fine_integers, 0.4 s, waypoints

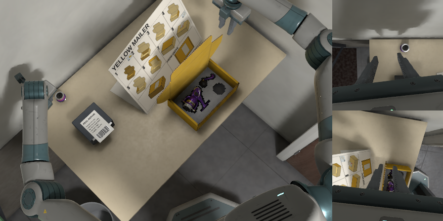R 743 -311 1076, -1 0 -100, -92 -39 1, 30. L 770 425 959, 22 13 -97, 52 -85 0, 60. Base. Camera 137 170 2368, 29 -11 -95, -39 -92 -1
74279,-31077,107632,26140,-17329,-85,2993,76973,42534,95882,-29333,-8286,-3871,6016,0,0,0

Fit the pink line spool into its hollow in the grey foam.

78254,-26952,107724,26924,-16220,16,2993,76980,42559,95863,-29335,-8285,-3872,6016,-1015,1900,-644
